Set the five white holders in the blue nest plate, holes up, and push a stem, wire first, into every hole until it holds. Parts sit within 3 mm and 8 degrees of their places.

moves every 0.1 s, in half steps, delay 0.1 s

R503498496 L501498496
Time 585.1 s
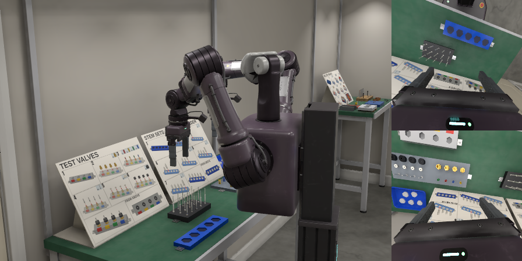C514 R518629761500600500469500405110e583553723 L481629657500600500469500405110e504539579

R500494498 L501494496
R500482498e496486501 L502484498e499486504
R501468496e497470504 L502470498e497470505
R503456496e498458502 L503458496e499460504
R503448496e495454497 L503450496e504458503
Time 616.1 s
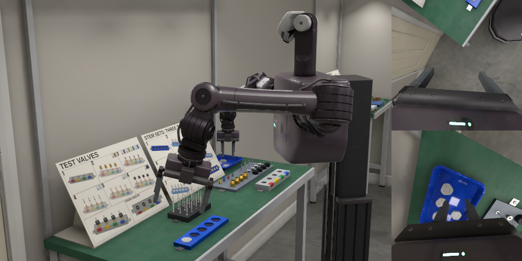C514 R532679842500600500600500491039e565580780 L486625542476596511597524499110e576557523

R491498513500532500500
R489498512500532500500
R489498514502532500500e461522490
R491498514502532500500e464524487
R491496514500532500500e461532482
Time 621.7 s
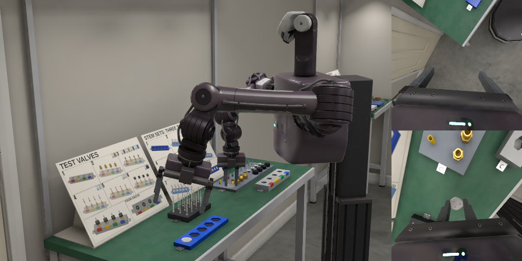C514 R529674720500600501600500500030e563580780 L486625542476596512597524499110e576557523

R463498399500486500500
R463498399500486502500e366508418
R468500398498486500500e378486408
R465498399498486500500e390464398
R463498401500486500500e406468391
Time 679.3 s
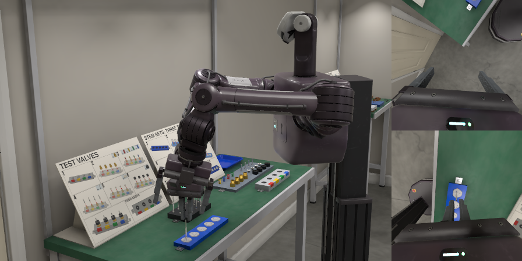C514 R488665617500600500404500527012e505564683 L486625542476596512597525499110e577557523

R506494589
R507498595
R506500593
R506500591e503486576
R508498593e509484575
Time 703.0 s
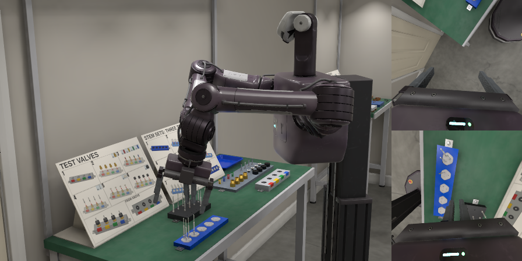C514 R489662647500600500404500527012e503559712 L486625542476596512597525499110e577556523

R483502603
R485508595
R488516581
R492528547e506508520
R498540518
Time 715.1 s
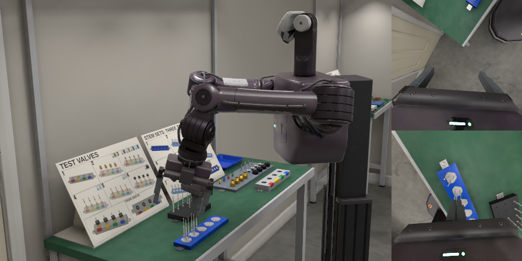C514 R496668628500600500437500577001e501568695 L486625542476596512597525499110e577556523

R501504504
R502504502
R502504502
R502502502
R502500502
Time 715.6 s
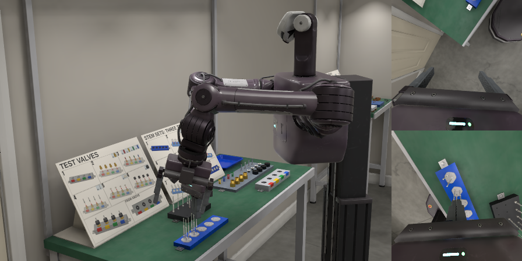C514 R496669628500600500437500577001e501569695 L486625542476596512597524499110e577556523

R502500502
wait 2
R502504502
R502510502
R502512502
R502514502
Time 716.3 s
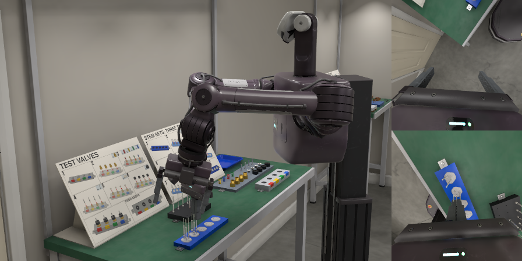C514 R496670628500600500437500578001e501569695 L486625542476596512597525499110e577556523

R502514502
hold
hold
R502506502500500500510
R502500502500500500511
hold
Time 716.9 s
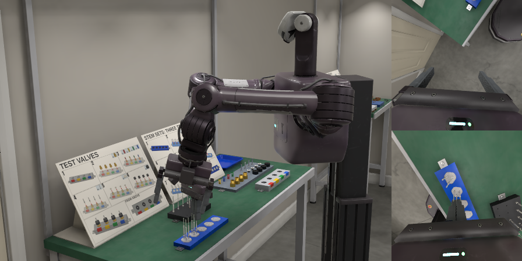C514 R496671628500600500437500578001e501569694 L486625542476596512597525499110e576556523

hold
hold
hold
hold
R502494502
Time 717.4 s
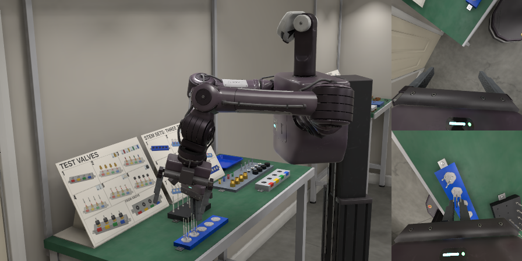C514 R496671628500600501437500578012e501570695 L486625542476596512597525499110e577557523

R502480502
R503466505
R499462524500490500500
R494466548500478500500
R492478572498474500500
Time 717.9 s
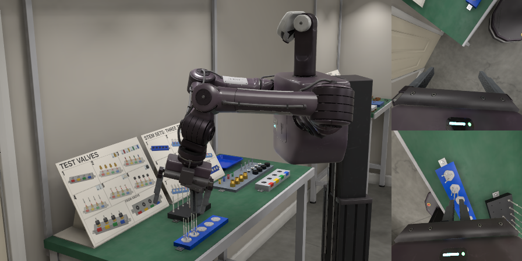C514 R495664631500600501433499574012e501566698 L486625542476596512597525499110e577556523

R491492586500474500500
R488500589500474500500
R488500587500474500500e512482570
R488500587500474500500
R490498588500474500500
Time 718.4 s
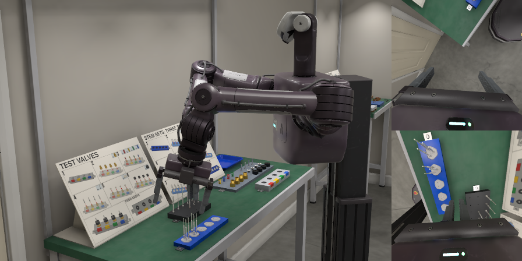C514 R492662655500600500416500554012e503560718 L486625542476596512597524499110e577557523

R490498590500474500500
R488500589502474500500
R489508585502474500500
R491516576500476498500
R496530548500486498500e509506524
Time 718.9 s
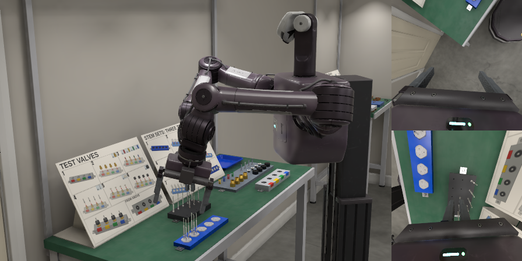C514 R489664678500600500405500532012e511558738 L486625542476596512597525499110e577557523

R498540520e494514499
R499534504e491522496
R502522500e493522496
R502510502500500502500e496516499
R504502503e498506500
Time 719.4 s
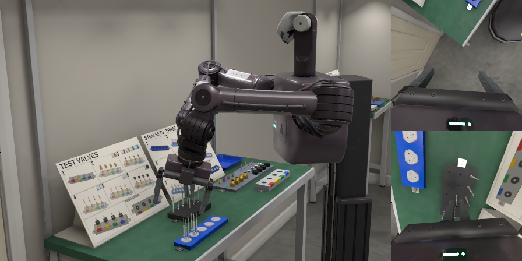C514 R488671682500600500404500528012e511562741 L486626542476596512597524499110e577557523

hold
R502500502500500500488
hold
hold
hold
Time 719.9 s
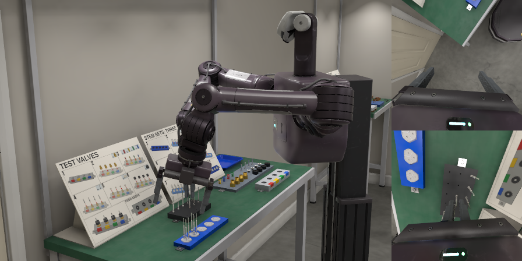C514 R488672683500600500404500528012e511563741 L486625542476596512597524499110e577556523

hold
hold
hold
hold
R502482500
R503464496
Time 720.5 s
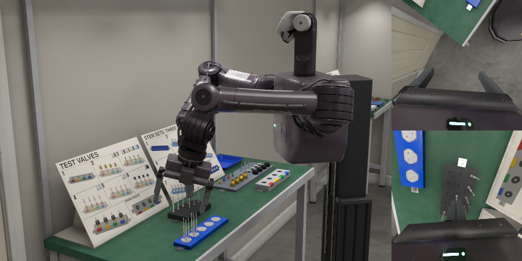C514 R488672683500600500404500528001e511563741 L486625542476596512597524499110e577556523

R508456479
R515458458
R517474434
R523490419
R524498413
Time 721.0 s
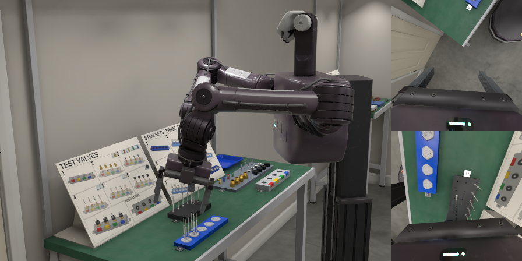C514 R491662671500600500404500528001e509559736 L486625542476596512597525499110e577556523

R526498413e475502420
R525498415e480504416
R525498415e484508417
R524502419e489508424
R521506427
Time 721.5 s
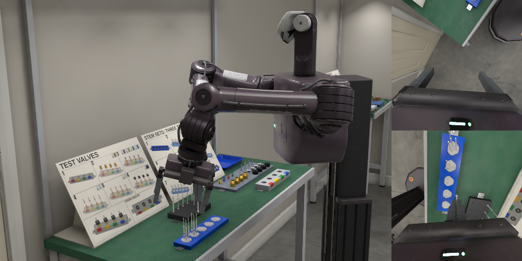C514 R498662646500600501404500528001e503560714 L486625542476596512597525499110e577556523

R514516450
R509526475
R506524493
R502514500
R502506502
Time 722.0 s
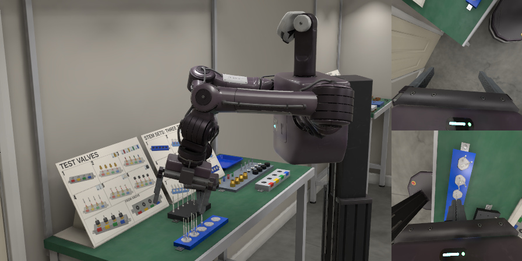C514 R500668636500600501404500528001e501564702 L486625542476596512597524499110e577557523

hold
hold
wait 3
R502500500
R503504496
R502504498
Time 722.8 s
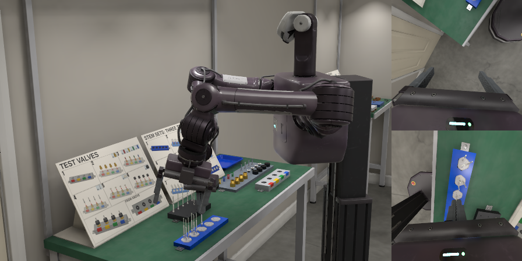C514 R500668636500600500404500528001e501564702 L486625542476596512597525499110e577557523

R502504500
R502504502
R502504502
hold
R502500502
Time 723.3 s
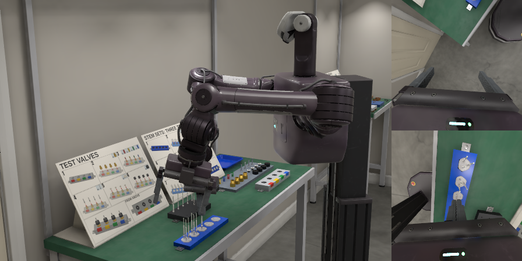C514 R500670635500600500404500528001e501565701 L486625542476596512597524499110e577557523

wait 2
R502504502
R502512502
R502512502
R502514502
hold
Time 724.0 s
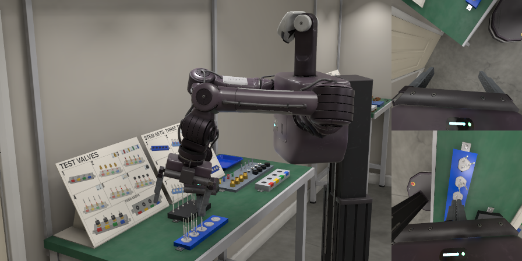C514 R500671635500600500404500528001e501566701 L486625542476596512597525499110e577556523

hold
R502506502500500500510
R502500502500500500511
hold
hold
hold
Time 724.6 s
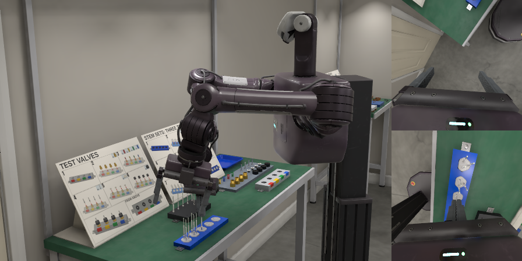C514 R500671635500600501404500528001e501566700 L486626542476596512597524499110e576557523

R504498503
hold
R502494502
R502480502
R501466506
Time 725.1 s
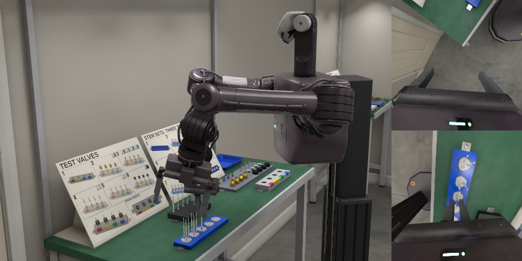C514 R500671635500600500404500528012e501566701 L486625542476596512597525499110e577557523

R499462524
R495464546
R492478570
R489492584
R488500587
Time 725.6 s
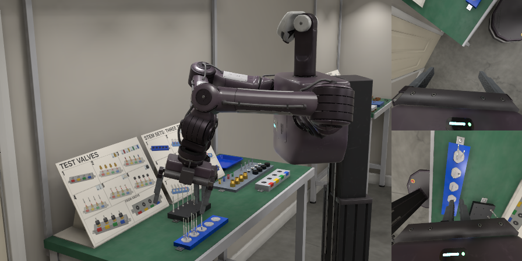C514 R499662645500600500404500528012e502560711 L486625542476596512597525499110e577557523

R488500587e518490575
R490500588e522490572
R490500588
R490500588
R489500585
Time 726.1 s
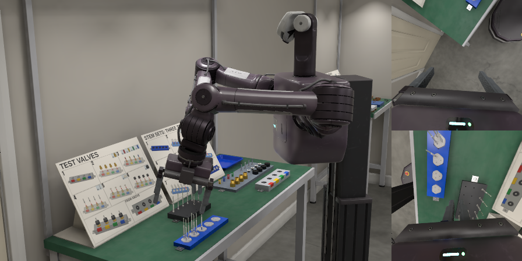C514 R496662667500600500404500528012e508558733 L486625542476596512597524499110e577557523

R491506584
R490516578
R494530550
R498540518
R501534504e491524496
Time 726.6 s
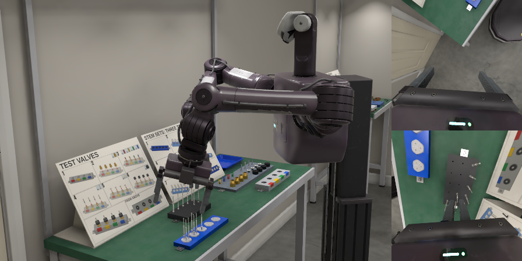C514 R493666689500600500404500528012e517561749 L486625542476596512597525499110e577557523

R502522500e494526501
R502510500
hold
R502500502
R502500502500500500488
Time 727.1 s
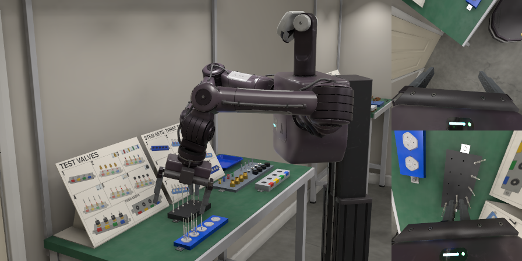C514 R493672689500600500404500528012e515566749 L486625542476596512597524499110e577556523

hold
hold
hold
hold
hold
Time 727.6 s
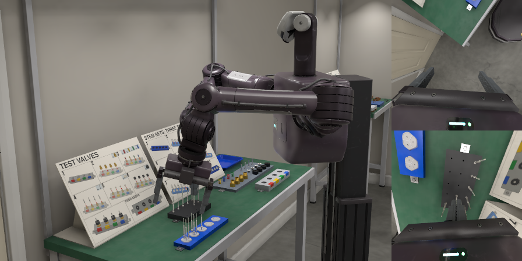C514 R492672690500600501404500528001e515566749 L486625542476596512597524499110e577556523

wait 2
R502482500
R503464496
R504456478
R509460455
R510474429
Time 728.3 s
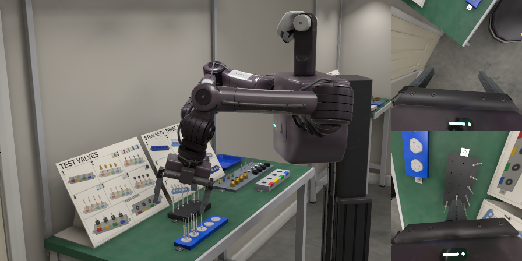C514 R493666687500600500404500528001e516563749 L486625542476596512597525499110e577556523

R510490410
R514498403e458498414
R514498401e463500409
R515498403e470504408
R515498405e477504412
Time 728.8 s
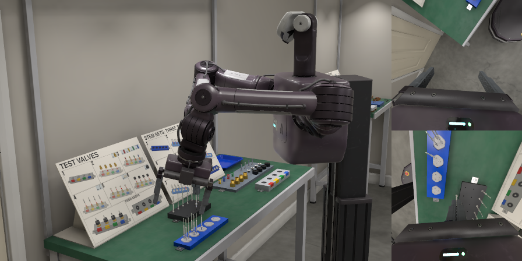C514 R495662666500600501404500528001e506562729 L486626542476596512597524499110e577557523

R512500411
R512504423
R508516449
R505528475498500502500
R502524492
